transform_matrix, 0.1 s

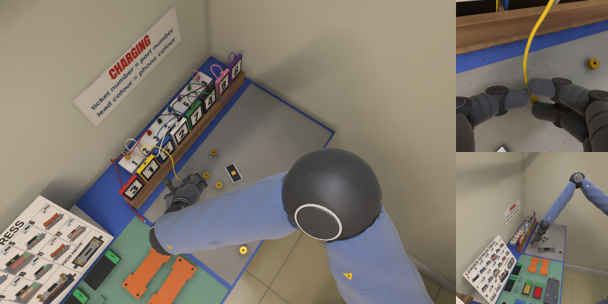R 510 -891 871, -8 -56 -82, -92 -27 27, 0, tips 0 -14 158, 15 4 160, -15 10 159. Base. Camera 427 -610 1880, -8 -35 -94, -98 19 1
matrix: 0.380 -0.922 -0.076 0.510 -0.778 -0.274 -0.565 -0.891 0.500 0.274 -0.822 0.871; gripper: 0.000; thumb: 0.000 -0.014 0.158; index: 0.015 0.004 0.160; middle: -0.015 0.010 0.159
base: 0.000 0.000 0.000

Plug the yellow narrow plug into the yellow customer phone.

matrix: 0.328 -0.940 -0.093 0.509 -0.818 -0.234 -0.526 -0.891 0.472 0.249 -0.846 0.869; thumb: 0.000 -0.011 0.156; index: 0.015 0.003 0.158; middle: -0.015 0.008 0.158
